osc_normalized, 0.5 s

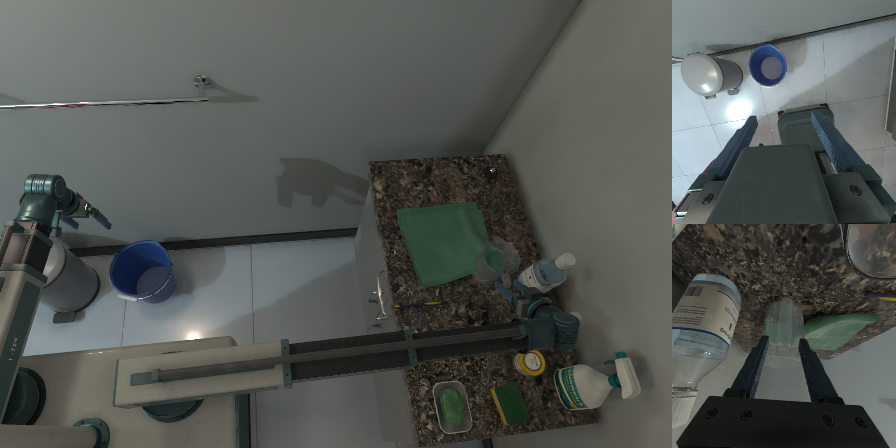R 225 -1039 984, 69 0 -73, 0 100 0, 44. L 532 116 921, 7 0 -100, -9 -100 0, 80. Camera -75 -443 2075, 43 -12 -90, -12 -99 7

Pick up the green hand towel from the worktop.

[-0.046, 0.006, 0.139, -0.021, -0.210, 0.009, -0.10, 0.057, -0.321, 0.011, -0.017, -0.101, -0.124, -1.00]
